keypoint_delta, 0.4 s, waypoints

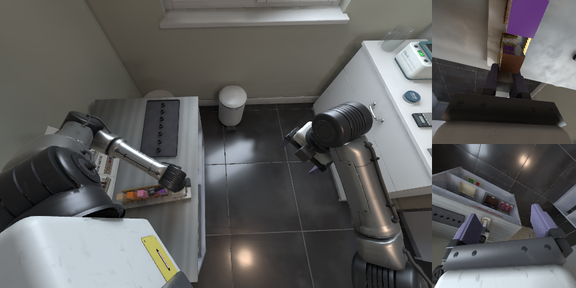R 241 475 172, 0 100 0, 65 0 -76, 94. L -148 775 132, 0 100 0, -16 0 99, 24. Base. Camera 856, 0 92 40, 100 0 0

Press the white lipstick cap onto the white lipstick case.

R500500500 L500498501501500492499500508 B500500500
